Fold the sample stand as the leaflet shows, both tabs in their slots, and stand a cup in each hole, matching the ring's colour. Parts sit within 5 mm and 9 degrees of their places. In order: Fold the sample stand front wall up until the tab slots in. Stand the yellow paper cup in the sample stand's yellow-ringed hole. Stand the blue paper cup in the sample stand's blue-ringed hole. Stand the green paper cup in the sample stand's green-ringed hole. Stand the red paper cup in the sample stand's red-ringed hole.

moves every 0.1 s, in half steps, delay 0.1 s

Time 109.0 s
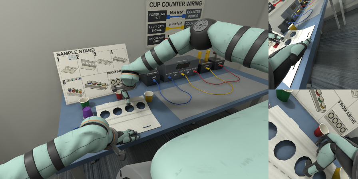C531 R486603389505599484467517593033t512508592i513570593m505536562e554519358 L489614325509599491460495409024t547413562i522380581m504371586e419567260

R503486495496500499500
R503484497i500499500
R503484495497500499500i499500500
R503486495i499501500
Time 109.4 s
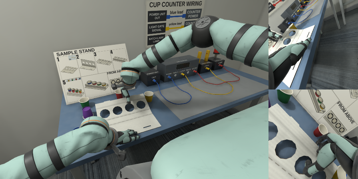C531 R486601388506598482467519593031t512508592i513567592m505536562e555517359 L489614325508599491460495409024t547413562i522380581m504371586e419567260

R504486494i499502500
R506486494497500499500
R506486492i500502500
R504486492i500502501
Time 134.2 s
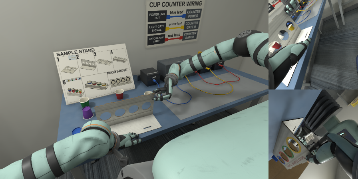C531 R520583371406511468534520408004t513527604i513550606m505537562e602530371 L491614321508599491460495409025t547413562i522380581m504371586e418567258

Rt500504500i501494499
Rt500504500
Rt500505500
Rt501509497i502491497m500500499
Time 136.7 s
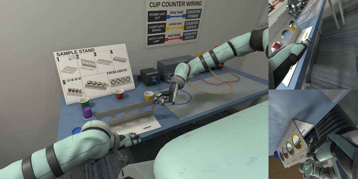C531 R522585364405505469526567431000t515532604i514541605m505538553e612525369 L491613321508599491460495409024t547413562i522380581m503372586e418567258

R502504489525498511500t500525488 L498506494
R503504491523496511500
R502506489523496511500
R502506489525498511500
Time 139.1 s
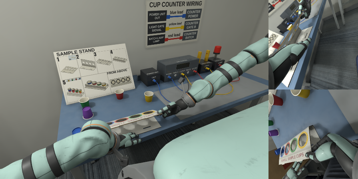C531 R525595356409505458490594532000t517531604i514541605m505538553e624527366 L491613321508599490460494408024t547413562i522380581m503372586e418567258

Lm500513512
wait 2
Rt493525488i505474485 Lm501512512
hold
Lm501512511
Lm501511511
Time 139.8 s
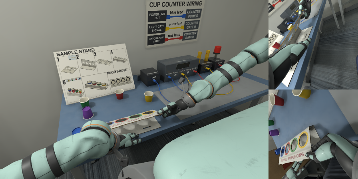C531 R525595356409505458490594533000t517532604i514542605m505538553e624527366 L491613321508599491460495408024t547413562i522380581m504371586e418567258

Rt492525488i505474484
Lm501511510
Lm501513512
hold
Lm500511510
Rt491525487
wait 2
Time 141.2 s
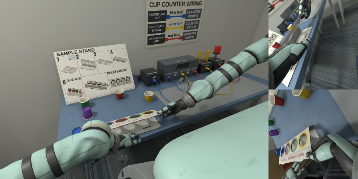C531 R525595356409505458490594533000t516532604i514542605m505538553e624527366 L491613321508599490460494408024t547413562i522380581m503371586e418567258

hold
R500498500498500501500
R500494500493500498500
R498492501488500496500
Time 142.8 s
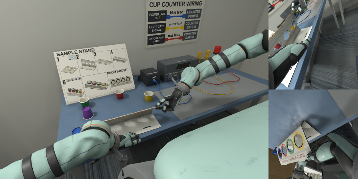C531 R523589360408501460513595472000t513532604i514543605m505538553e620525367 L491613321508599490460494408024t547413562i522380581m504371586e418567258

R496488508492508482500t500499500i500501500 Lm500510510
R496488512494510483500t499502499i500499500
R492490515489506487500t499501499i500501500
R491490518486502490500t498499499i499504500
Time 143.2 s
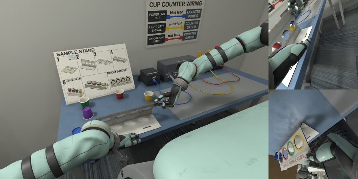C531 R522587362407509465523590464000t514529605i514543606m505538553e617520367 L491613320508599490460494408025t547413562i522380581m504371586e418567258

R492490520485502494500t498493500i498513500m500499503
R492490520485502494500t498496500i499508499m500499504 Lm500510510
R492492520485500494500t499495500i499507499
R492494522488502496500i500502500m500498504
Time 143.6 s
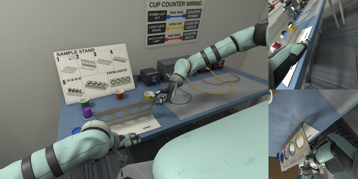C531 R520585367407510465527584453007t513525604i513553605m505537556e613520369 L491613321508599490460494408025t547413562i522380581m504371586e418567258

R492496520488502496500i500501500m500498504
R494496519486502496500
R494496521488502496500t500501500i500499500m500500502 Lm499510509
R492496522488502496500t500502500
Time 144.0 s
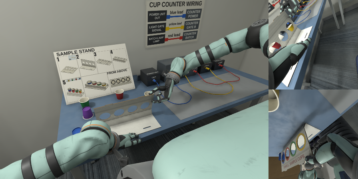C531 R519585372407510465529578444009t513523604i513554605m505535560e609522370 L491613320508599490460494408025t547413562i522380581m504371585e418567258

R492498522488500496500m500501501 Lm499510510
R492500522490500495500m500501501 Lm500510510
R492502520491502497500m500501501e472508503
R493502517491502499500m500501501e473508503
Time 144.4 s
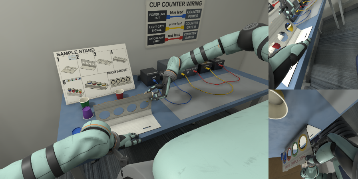C531 R517585377407510464532572438007t513525604i513554605m505536561e604525371 L491613321508599490460494408025t547413562i522380581m504371585e418567258

R494500515495502497500m500501501e480514505
R497500509497502497500m500501501e486510503
R499498504
R500496500
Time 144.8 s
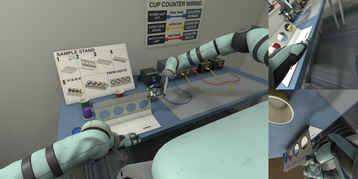C531 R515585380407510465532568435008t513525604i513554605m505537562e600526371 L491613321508599490460494408025t547413562i522380581m504371586e418567258

hold
hold
L501496497498500501500
L501494497494500502500
L499492496
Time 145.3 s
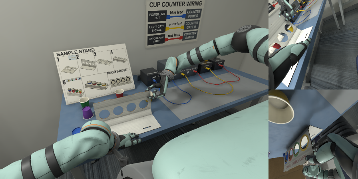C531 R515586380407510465532568435008t513525604i513554605m505537562e599526371 L491613321509599491460495408024t547413562i522380581m504373588e418567258

L499490496
L501488497m499507506
L506488500m499504503
L514490504
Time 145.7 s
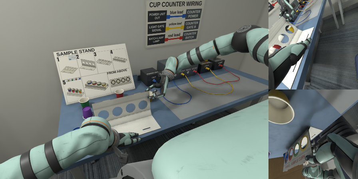C531 R515585380407510465532568435008t513525604i513554605m505537562e600526371 L491611320508599489460493408021t547413562i522380581m504378593e418565260

L522492509m500497497
L532494514m501493494
L544496517m501493493
L549498519m500494494
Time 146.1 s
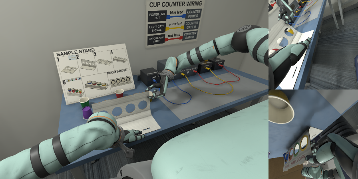C531 R515585380407510465532568435008t513525604i513554605m505537562e600526371 L495610323507599488460492409022t546413563i522380581m503377592e420568266

L549500519
L546502518m500498498
L539502516
L529502511
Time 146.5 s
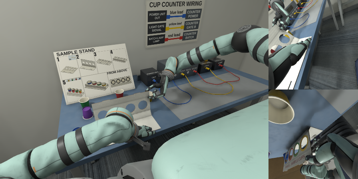C531 R515585380407510465532568435008t513525604i513554605m505537562e600526371 L506610327507599487460491409024t546413562i522380581m503371586e427573277

L522502508
L511506502
L504506499
L499502498
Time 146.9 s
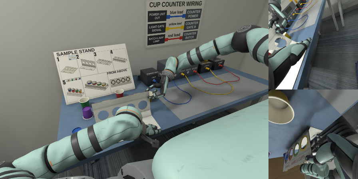C531 R515585380407510465532568435008t513525604i513554605m505537562e600526371 L511611329507599488460491409025t546413562i522380581m504371586e431576281

hold
hold
hold
L502494499
L501490497
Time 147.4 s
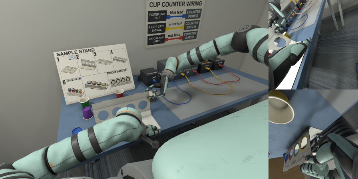C531 R515585380407510465532568435008t513525604i513554605m505537562e600526371 L511612329507599488460492409025t546413562i522380581m504371585e431576281

L500490494
L501494489
L502498489
L503500491
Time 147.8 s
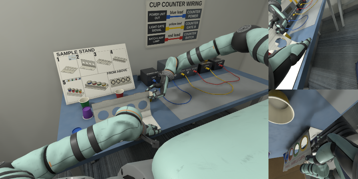C531 R515586380407510465532568435008t513525604i513554605m505537562e600526371 L511611329507599488460492409025t546413562i522380581m504371585e430576281

hold
L501498496
hold
hold
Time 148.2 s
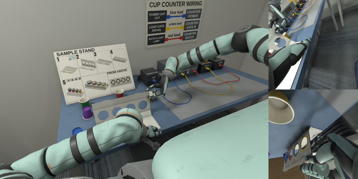C531 R515586380407510465532568435008t513525604i513554605m505537562e600526371 L511611327507599488460492409025t546413562i522380581m504371585e431576280

hold
L500500500
L500504500
L501506497
L501506497
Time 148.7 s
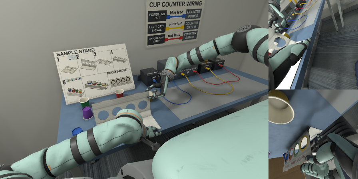C531 R515586380407510465532568435008t513525604i513554605m505537562e600526371 L511612328507599488460492409025t546413562i522380581m504371585e431577280

L501506497
L499508498
Lm500502503
L500504500
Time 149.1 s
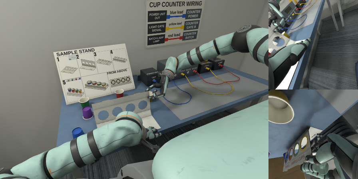C531 R515585380407510465532569435008t513525604i513554605m505537562e600526371 L511614327508599489460493408026t546413562i522380581m504368582e431578279

L502504499
L502504499m499503504
L499504498m499504505
L499504498
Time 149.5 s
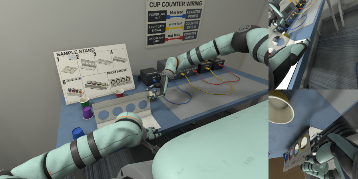C531 R515586380407510465532568435008t513525604i513554605m505537562e599526371 L511614327508599489460493408026t546413562i522380581m504367581e431578278

Lm498505506
Lm498506507
Lm498507508
Lm498508508
Rt500502500i500498500 L499504498m498508509
R501496497501498502500t500503499i500497499 L499506498
R499496496503498503500t501510497i501490497m500500498 Lm498510511
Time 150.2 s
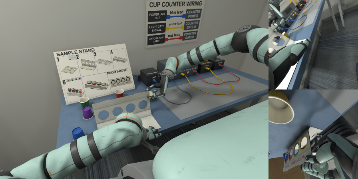C531 R515586380407510465532568435007t513525604i513553605m505537562e599526371 L511614328508599490460494408026t546413562i522380581m504368581e431578278

R498496494508500504500t500501500i500499500m500499500 L499506498
R500496494510500505500t500506499i501494499m500500499 Lm498511512
R500496494511498507500t500511497i502488496m500500497 L501508497m498512512
R497496492509498508500t501513495i503486494m500500497 Lm498512512
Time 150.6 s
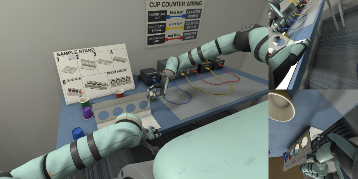C531 R515585379407509465530573439001t514529603i513549605m505537561e601526371 L511614328508599491460495408026t546413562i522380581m504368582e431579277

R496496493509498508500t500510497i502489496m500500497 L499508496m498512513
R496498493510498505500t498506498i501493498m500500497 Lm499513513
R498498494508500504500t497503499i500495499 Lm499513514
R499498496506500504500t496502499i500497499m500500497 Lm499512513
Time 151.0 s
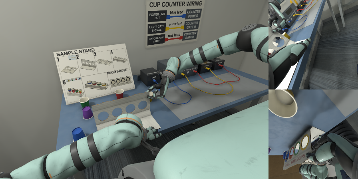C531 R515585378407507464528578444000t515531603i514548604m505537558e603525371 L511615328508599491460495408026t546413562i522380581m503368582e431579277

Rt496500500i500498499
Rt497500500i500499499m500500499 Lm499514514
Rt497499500i500499500m500500501 Lm499515515
Ri500500501m500500503
Ri500499500 Lm499516515
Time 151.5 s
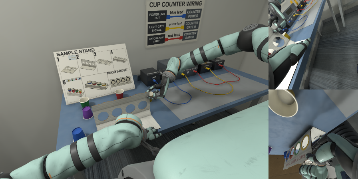C531 R515585378407506464526580446001t514529604i513549605m506537556e603525371 L511614328508599491460495408026t546413562i522380581m504369583e431579277

Rm500500503 Lm499516516
Rt498499500i500499499m500500501 Lm499517516
Rt499500500i500500501m500500499 Lm499517516
R499496496t500499500i500501500
R499496496499498498500t500499500i500501500 L499508496
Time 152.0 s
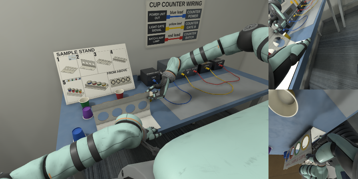C531 R515585378407506464526580446002t514529604i513551606m506537558e603525371 L511614328509599492460496408025t546413562i522380581m504369584e431579277

R497496497497494499500t500498500i500501500 Lm499517516
R496496495i500501500 Lm499518516
R497496497
R497496499505500503500
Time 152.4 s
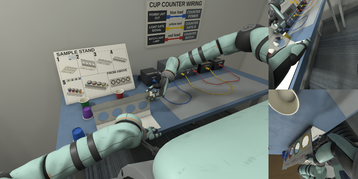C531 R514585377408506461528579446005t514527604i513552605m506537557e602526371 L511614328509599492460496408025t546413562i522380581m504370584e431579277

R499496498509500503500 Lm498518516
R499496498507500502500 Lm498519516
hold
R499498498 L499508496
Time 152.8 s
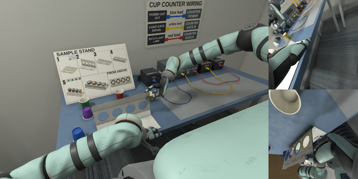C531 R514585377408507462527582449005t514527604i513552605m506537557e603525371 L511614328509599492460496408025t546413562i522380581m504370585e431579277

Lm499519516
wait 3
R497498499
L498508494
hold
